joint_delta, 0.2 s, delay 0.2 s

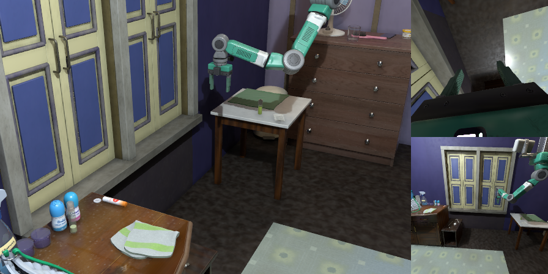R joints 12 35 58 91 -31 -109 -75, 314 -395 775, 0 0 -100, 0 100 0, 76. Torso joints 207. Base. Camera 2236 500 1470, -81 -41 -41, -45 89 0

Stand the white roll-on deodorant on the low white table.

R498499500501500499501500 B625501499
